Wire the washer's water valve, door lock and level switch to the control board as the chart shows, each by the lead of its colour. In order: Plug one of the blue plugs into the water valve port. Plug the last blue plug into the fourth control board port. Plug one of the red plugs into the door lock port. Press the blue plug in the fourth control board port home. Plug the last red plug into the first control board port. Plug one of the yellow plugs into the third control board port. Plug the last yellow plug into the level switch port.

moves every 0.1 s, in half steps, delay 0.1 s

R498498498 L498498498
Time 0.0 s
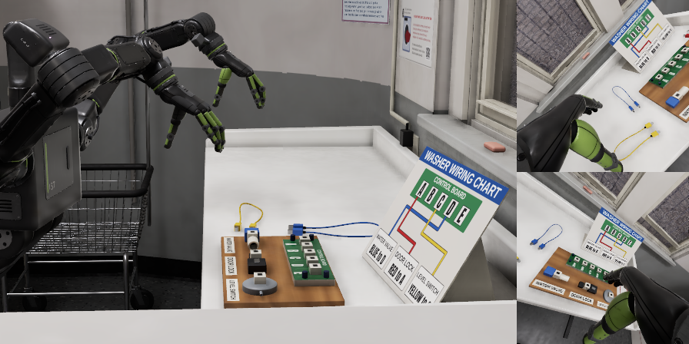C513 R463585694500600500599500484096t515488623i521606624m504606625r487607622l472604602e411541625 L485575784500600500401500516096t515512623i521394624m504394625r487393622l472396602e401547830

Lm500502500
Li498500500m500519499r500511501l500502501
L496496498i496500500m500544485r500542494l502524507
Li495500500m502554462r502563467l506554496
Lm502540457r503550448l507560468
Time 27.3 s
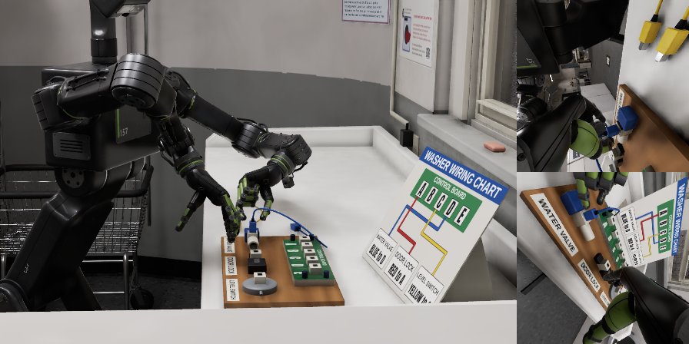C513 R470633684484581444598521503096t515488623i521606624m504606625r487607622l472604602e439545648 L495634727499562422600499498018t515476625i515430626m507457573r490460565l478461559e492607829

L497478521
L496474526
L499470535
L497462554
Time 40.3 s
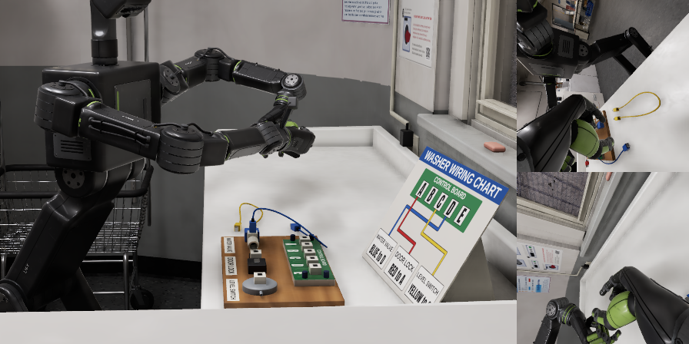C513 R524587781495477597584552517014t515526625i515568626m506544575r490540566l479539560e457584671 L508613811521582447593500536018t515476625i515430626m507457574r490460566l478461559e459558877

R534448479585532584500
R535464475587532589500e500518515
R530486474588530593500
R523508478584528596500e503520522
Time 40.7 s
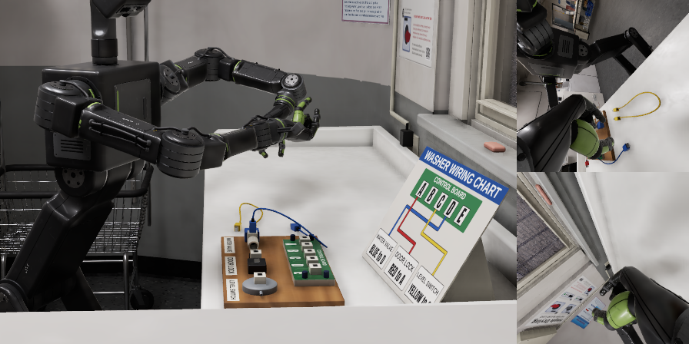C513 R534576775546437562547577543014t515526625i515568626m506544575r490540566l479539560e457586673 L508613811521582447593500536018t515476625i515430626m507457574r490460566l478461559e459558877

R514528482580528595500e505510521
R505540486571526591500
R496554491562524590500
R493570489558522591500e506498515
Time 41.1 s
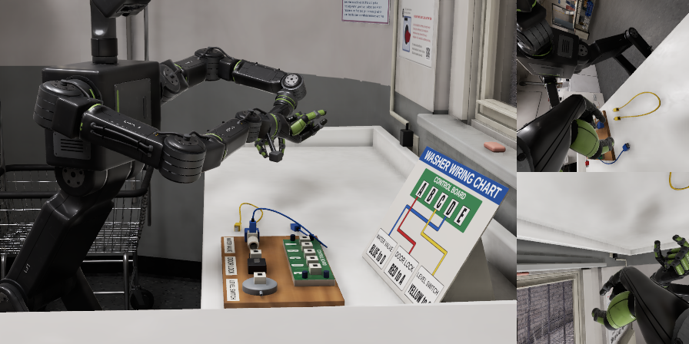C513 R539584770592465518509561579014t515526625i515568626m506544575r490540566l479539560e457589676 L508613811521582447593500536018t515476625i515430626m507457574r490460566l478461559e459558877

R491582488561524594500e507494511
R491590482566530599500e504498507
R489592480571536600500e501504506
R485584481570542596500e499504502
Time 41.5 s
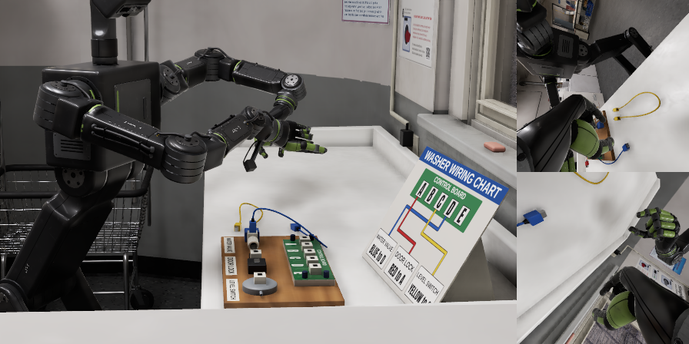C513 R538605766595532497497519598014t515526625i515568626m506544575r490540566l479539560e458590678 L508613811521582447593500536018t515476625i515430626m507457574r490460566l478461559e459558877

R480574485569544592500e499504502
R477558489566546589500e498504500
R476546494562546583500e498506500
R477534498557544578500e498506500
